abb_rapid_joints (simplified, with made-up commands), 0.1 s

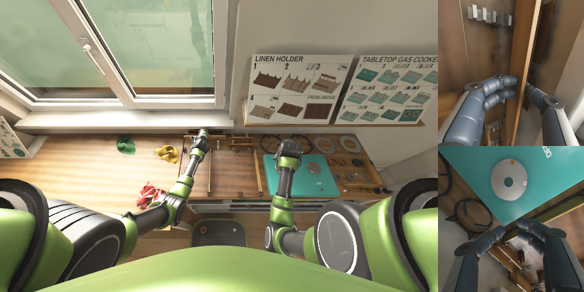R joints 14 -5 117 -11 -66 -161, 502 -339 952, 14 0 -99, -85 52 -12, 19, tips 0 -19 145, 12 18 146, -12 18 147. L joints -16 12 73 -41 -22 -135, 686 94 860, 48 0 -88, 88 0 48, 0, tips 0 16 147, 12 2 137, -12 2 137. Torso joints 708. Base. Head 0 58. Camera 103 -1 1699, 53 0 -85, 0 -100 0
T_ROB_R: MoveAbsJ [13.7,-4.6,116.6,-10.9,-66.2,-160.9], v10, fine, tool0;
T_ROB_R: g_MoveTo 19.2;
T_ROB_R: Set_thumb [0.0,-18.6,145.3];
T_ROB_R: Set_index [11.5,17.6,146.5];
T_ROB_R: Set_middle [-11.5,17.8,146.7];
T_ROB_L: MoveAbsJ [-16.0,12.0,73.0,-41.4,-22.3,-134.8], v10, fine, tool0;
T_ROB_L: g_MoveTo 0.0;
T_ROB_L: Set_thumb [0.0,16.4,146.7];
T_ROB_L: Set_index [11.5,1.5,137.4];
T_ROB_L: Set_middle [-11.5,1.7,137.0];
Set_torso [707.7];
Set_base [0.0,0.0,0.0];
Set_head [-0.1,58.0];

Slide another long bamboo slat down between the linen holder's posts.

T_ROB_R: Set_thumb [0.0,-18.5,145.3];
T_ROB_R: Set_index [11.5,18.5,146.4];
T_ROB_R: Set_middle [-11.5,18.0,146.5];
T_ROB_L: MoveAbsJ [-16.6,8.3,81.3,-36.1,-26.3,-140.6], v400, fine, tool0;
T_ROB_L: Set_thumb [0.0,-9.7,134.0];
T_ROB_L: Set_index [11.5,17.0,126.3];
T_ROB_L: Set_middle [-11.5,17.2,125.9];
